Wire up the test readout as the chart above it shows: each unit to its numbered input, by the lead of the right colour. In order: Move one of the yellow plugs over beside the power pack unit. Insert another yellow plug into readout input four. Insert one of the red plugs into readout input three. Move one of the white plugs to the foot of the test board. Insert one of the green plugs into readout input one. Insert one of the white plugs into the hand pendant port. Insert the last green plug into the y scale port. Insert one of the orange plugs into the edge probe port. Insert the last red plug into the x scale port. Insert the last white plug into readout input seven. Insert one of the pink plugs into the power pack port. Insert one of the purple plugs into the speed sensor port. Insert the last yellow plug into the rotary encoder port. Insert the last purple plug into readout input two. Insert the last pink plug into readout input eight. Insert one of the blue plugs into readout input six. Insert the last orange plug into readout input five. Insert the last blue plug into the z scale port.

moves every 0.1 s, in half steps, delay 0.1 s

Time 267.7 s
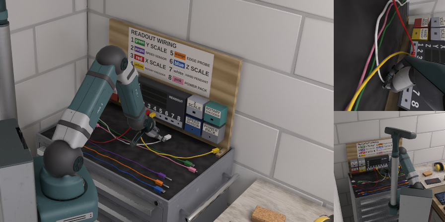C529 R516781698571568519469506595000t515536625i521547619m505540564e470665622

Rt500496500i499493496
Rt500491501i499493496
Rt500486501i499493495
Rt502486501i500497497
Rt503486500i500501500
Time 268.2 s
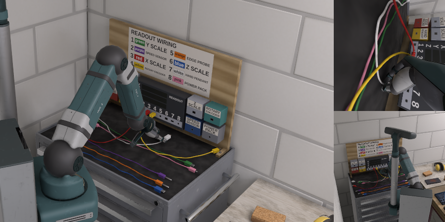C529 R516781698571568519469507595000t514524626i520539615m505540564e470665622

Rt502486500
Rt502486499
Rt501486499i500501501
Rt500487498
Rt497494498
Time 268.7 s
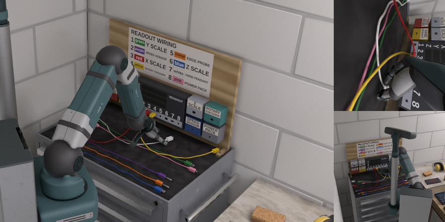C529 R516781698570568519469507595024t516502625i520541616m505540564e470665622

Rt497504499
Rt497510500
Rt499510500
R500490500498500502500t500507500
R502472498496500503500t500504500
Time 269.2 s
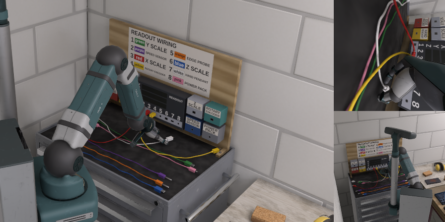C529 R516781698570569518469507595016t513509624i520541616m505540564e470664622

R506456497491502507500
R511446491484508514500
R516446484483514522500
R519454480487520525500
R521466478491524525500
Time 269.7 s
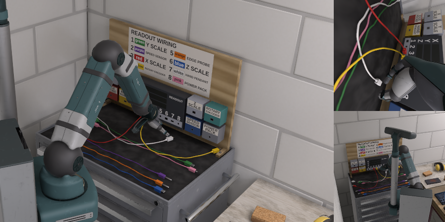C529 R519768695560580503476514596014t513512624i520541616m505540564e467656613

R519478476493526523500
R521484476495526522500
R519488476497528522500
R519490474500530520500
R519492474500530520500
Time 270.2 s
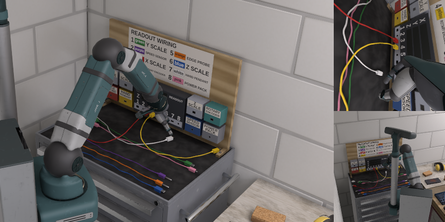C529 R522765689543590488496515599014t513512624i520541616m505540564e469654610

R519494476498526518500
R516498482499520512500
R510500487499514508500
hold
hold
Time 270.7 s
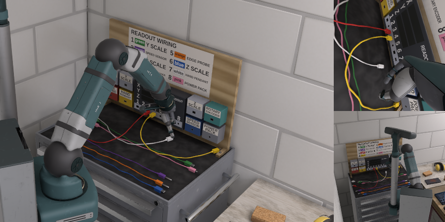C529 R525764683528594480513517598014t513512624i520541616m505540564e471654608

hold
Rt499497500i500502502
Rt499495500
hold
Rt499496500
Rt499497500
Rt499497500
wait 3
R507500491502506502500
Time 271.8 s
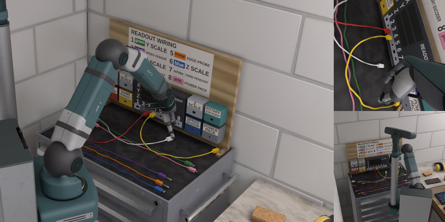C529 R526764683528594480513517598022t511504624i520543618m505540564e471654608

R512500481501514506500
R520502472503522508500
R527504465503526510500
R529504463502528512500
R528506465502530514500
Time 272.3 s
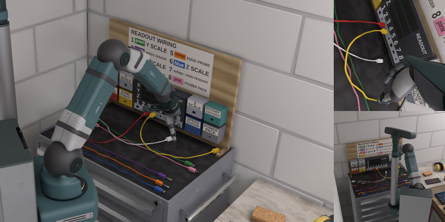C529 R530764677518596478529516594022t511504624i520543618m505540564e473653606

R528508465502530512500
R528512465502530512500
R528512465501530512500
R528512467501528512500
R528514469501528512500
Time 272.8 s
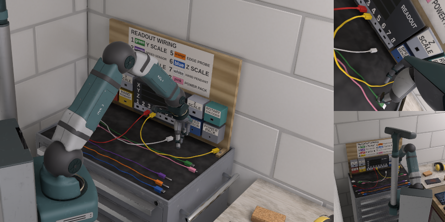C529 R537768667498597478554520582022t511504624i520543618m505540564e478655604

R528518469502530512500
R528526471502530512500
R526536473501528510500
R521536478501522510500
R516528484501516506500
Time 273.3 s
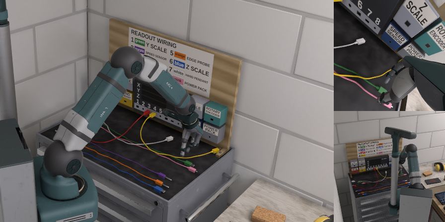C529 R543774661483597481570525567022t511504624i520543618m505540564e485659604

R509514491502510502500
hold
R500500498500500500500
R500500500
hold
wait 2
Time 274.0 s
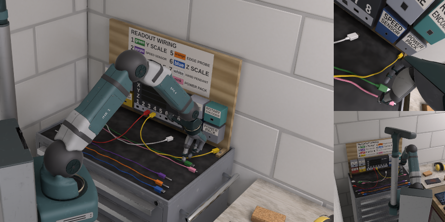C529 R544777660480596483573527563022t511504624i520543618m505540564e486660604

Rt501505500
hold
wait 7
R498504500
R498510502
R498512502
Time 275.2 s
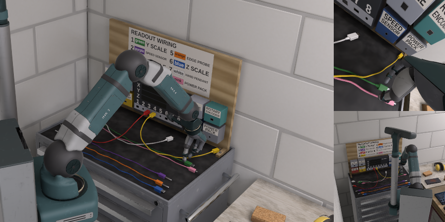C529 R544778660480596483573527563017t512509624i520543618m505540564e486661605

R498510502
R498512500
R498514498
R500514500
R500512500
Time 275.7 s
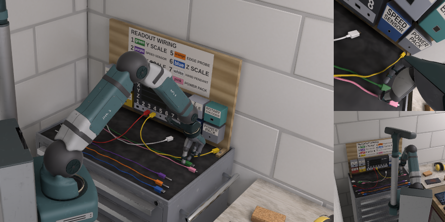C529 R543781660480596483573527563017t512509624i520543618m505540564e487662606

R500508500
hold
hold
Rt502513500
Rt501511500
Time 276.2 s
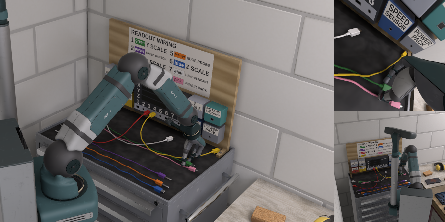C529 R543782660480596483573527563015t512512625i520543618m505540564e488663606

Rt501511500
Rt501510500
Rt501510500
Rt502510500
Rt502512500
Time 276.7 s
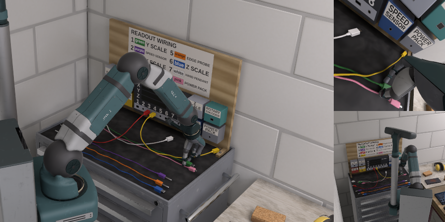C529 R543782660479596483573527563011t513515625i520543618m505540564e487663606

Rt502514499
Rt502515498i500499499
hold
Ri500498498
Ri500496497
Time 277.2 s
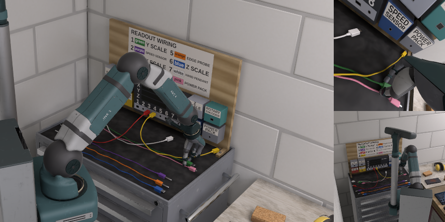C529 R543782660479596482573527563009t513519625i520545618m505540564e487663606

Rt500499500i500495497
Rt499490499i500495498
Rt498487499i500496499
Rt498487499
Ri500501501
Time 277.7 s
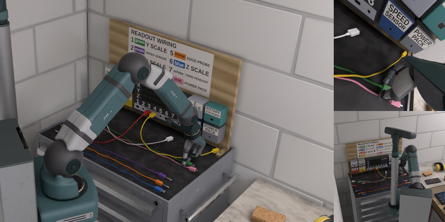C529 R543783660479596483573527563020t511505624i520540616m505540564e488663606

Rt500501500i500503501
Rt501505500i500503501
Rt501507500i500502501
Rt501505500
Rt501504500
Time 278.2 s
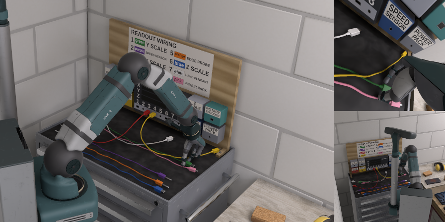C529 R543783660480596483573527563017t512510624i520543618m505540564e488663606

hold
hold
R502498498
hold
R504498497
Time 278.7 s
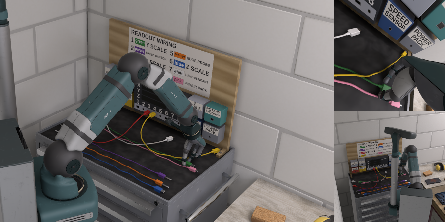C529 R544782660480596483573527563015t512511624i520543618m505540564e488663606

R504498497
hold
hold
hold
Rt501509501
hold
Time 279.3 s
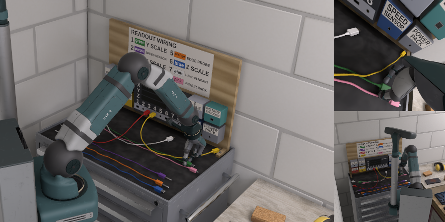C529 R544782659480596483573527563013t513513624i520543618m505540564e488663606

Rt501509500
Rt501512500
Rt501512499i500499499
hold
Ri500497498
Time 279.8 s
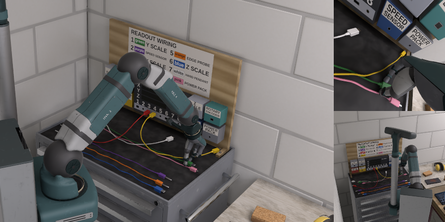C529 R544782659480596483573527563008t513519625i521545619m505540564e488663606

Ri499495497
Ri499493496
hold
hold
hold
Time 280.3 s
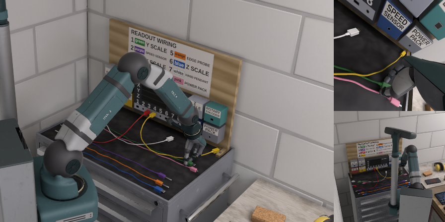C529 R544782659480596483573527563008t513519625i519544618m505540564e488663606

R498488498
R493474495500498500500
R475464491498494500500i501499500
R457464487498490498500i501498499
R443470485498486498500i501496498
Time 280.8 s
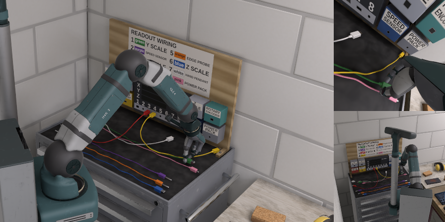C529 R539775657481596481571526566007t513521625i520546619m505540564e483657602

R437480486496482498500i500494497
R435486490497478496500i500493496
R432488494497474496500
R432488496495474495500
R430488497495472495500
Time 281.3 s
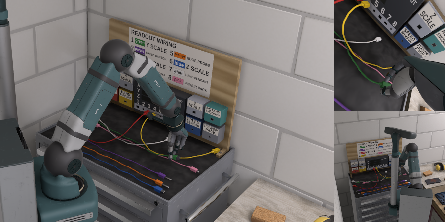C529 R522771654490596475556526578007t513521625i520545619m505540564e472649598

R430490497495472495500
R430490497495470495500
R430490499495468495500
R430492499495466493500
R429492501497466494500
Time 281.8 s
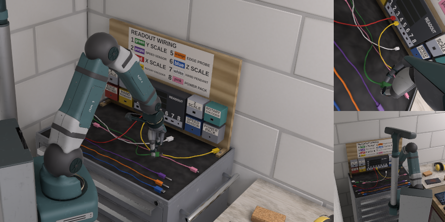C529 R506768653503596471535527590007t513521625i520545619m505540564e462643594

R429492505497466494500
R432492512497466496500
R436494516495466495500
R439494521497466494500
R440492527499466494500
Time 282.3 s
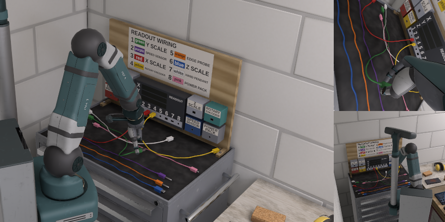C529 R489766655518594471506529596007t513521625i520545619m505540564e454641592

R439492535499466494500
R439492539501466494500
R441494541501466494500
R441492541503468494500
R440492543503470494500
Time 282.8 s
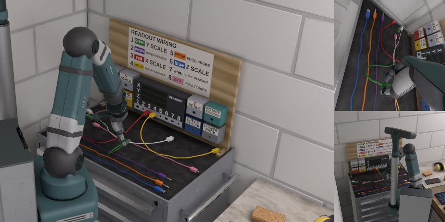C529 R475764664533592479477529593007t512521625i520545619m505540564e449641594

R442492545505472495500
R446494548505474495500
R450496546505476495500
R459496539504482497500
R470496529504488497500
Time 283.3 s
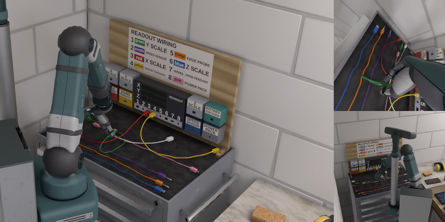C529 R462762677542590492457528586007t512521625i520545619m505540564e445642598

R482498516502494498500
hold
hold
R498500500502500500500
hold
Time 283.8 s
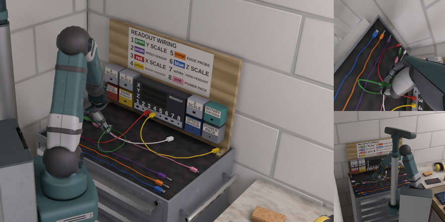C529 R459762680543590495453527584007t512521625i520545619m505540564e444642599

R500498500500500500500
hold
hold
R499498512502498498500
R499496528506494497500
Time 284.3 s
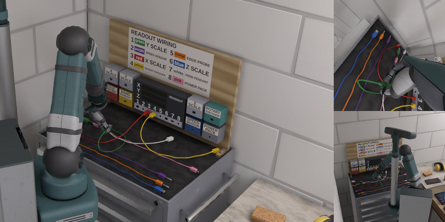C529 R459762680543590495453527584007t512521625i520545619m505540564e444642599

R498496546511490495500
R497494558513490494500
R500496563515490494500
R504498563517490492500
R508498563517492492500
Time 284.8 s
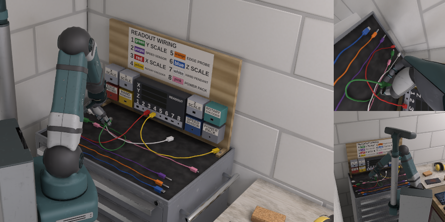C529 R459761696548587510447519582007t512521625i520545619m505540564e445646606

R512498562517494492500
R519500561517496492500
R525502558517496492500
R529508556515498492500
R532514554515498494500
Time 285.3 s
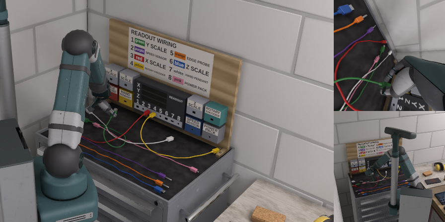C529 R464761713553581525445511583007t512521625i520545619m505540564e447652615

R532520552515500494500
R532526548515500494500
R533532546513500494500
R531536546513500494500
R527542542513502496500
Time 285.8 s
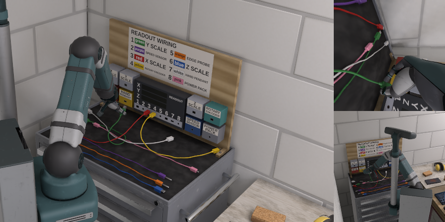C529 R473768728558574534445504584007t512521625i520545619m505540564e450663626

R524544533512502498500
R519540523510502497500
R513532512
R505518505
hold
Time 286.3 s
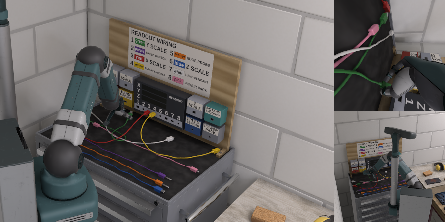C529 R478777734560571538447500585007t512521625i520545619m505540564e453671633

hold
hold
hold
R498502500i500498499
R500504500t501505499
R500506500
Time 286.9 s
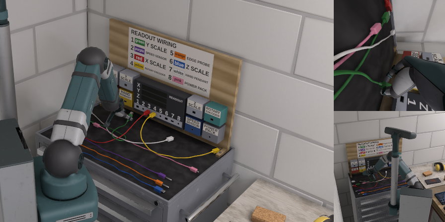C529 R477778734560571538447500585007t512521625i520546619m505540564e453672634

R500506498
R500506498
R500508500
R500508500
R500506500
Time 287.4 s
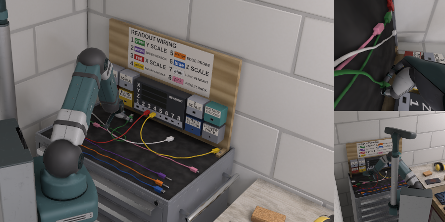C529 R478780734560571538447500585006t512522625i520546619m505540564e453673634

R500504500
R500504500
hold
hold
hold
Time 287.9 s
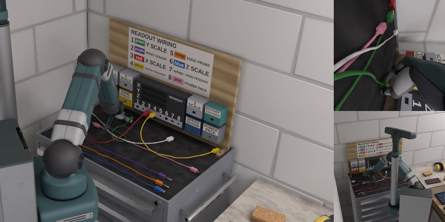C529 R478781734560571538447500585006t512522625i520546619m505540564e453674635

hold
hold
hold
hold
R499494496
R497486492
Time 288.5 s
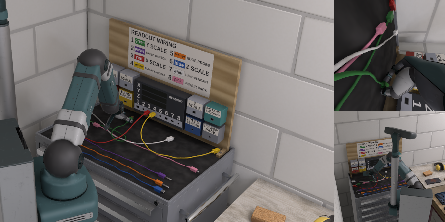C529 R477780733560571538447500585006t512522625i520546619m505540564e453673634

R499472492498500502500i500498499
R503462492496502503500t501505499
R507458495493504505500
R509460495491506509500
R513460496491508509500
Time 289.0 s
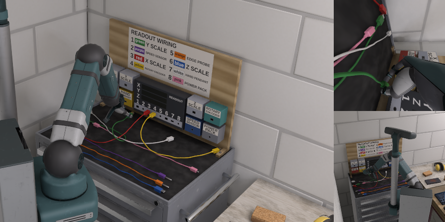C529 R478770731557576532450502586005t512523624i520546619m505540564e453666630

R514462498491508509500
R514474504493506505500
R513486510496504503500
R509496507
hold
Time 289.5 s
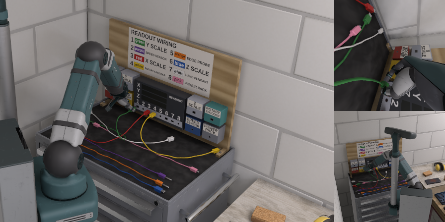C529 R481766732555579526453504588005t512523624i520546619m505540564e454665628

R500498498
hold
hold
hold
R502500502
R503500504
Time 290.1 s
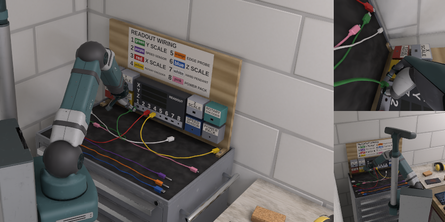C529 R481765732556579526453504588005t512523624i520546619m505540564e454665628

R503500506
R503500504
R503500504
R503500504
hold
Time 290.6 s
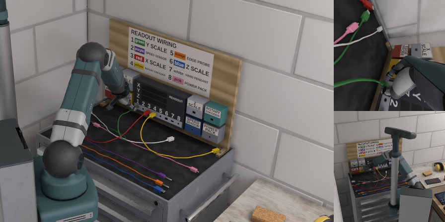C529 R482765734556579526453504588006t512522624i520546619m505540564e454666629

R502498502
hold
R504500502
R503500504
R503500504500500500500
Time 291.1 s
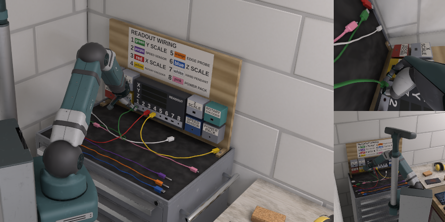C529 R482765734556579525453504588006t512522624i520546619m505540564e454666629

R503500504
R503502506
R503502506
R503500506
hold
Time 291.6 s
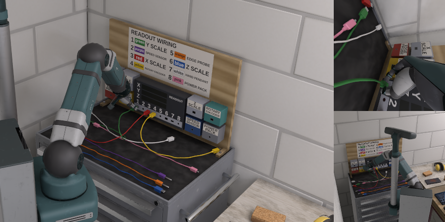C529 R483765735556579525453505588005t513523624i520545619m505540564e454667629

R502500500
hold
hold
hold
Rt501505499
R502502500
